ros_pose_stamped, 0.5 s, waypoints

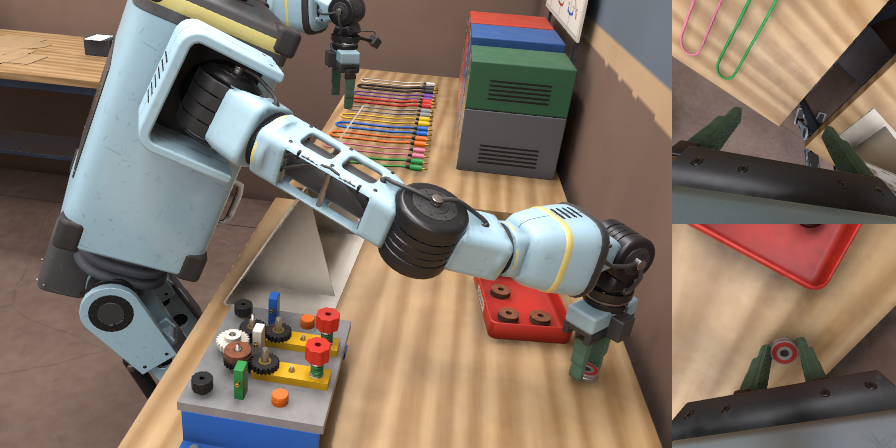R 588 -478 18, 0 0 -100, 94 35 0, 36. L 412 381 208, 0 0 -100, 0 -100 0, 110. Base. Camera -35 -1161 654, 25 86 -45, 97 -25 6
right_pose: {position: {x: 0.5879, y: -0.4775, z: 0.0181}, orientation: {x: -0.568, y: -0.823, z: 0.002, w: 0.001}}
right_gripper: {position: 0.0355}
left_pose: {position: {x: 0.4117, y: 0.3810, z: 0.2082}, orientation: {x: 1.000, y: 0.000, z: 0.000, w: 0.000}}
left_gripper: {position: 0.1100}
base: {forward: 0.0000, left: 0.0000, turn_left: 0.000}

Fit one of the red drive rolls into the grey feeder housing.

right_pose: {position: {x: 0.5447, y: -0.4610, z: 0.0778}, orientation: {x: -0.602, y: -0.798, z: 0.003, w: 0.000}}
right_gripper: {position: 0.0260}
left_pose: {position: {x: 0.4115, y: 0.3811, z: 0.2083}, orientation: {x: 1.000, y: 0.000, z: 0.000, w: 0.000}}
base: {forward: -0.0002, left: 0.0001, turn_left: 0.000}
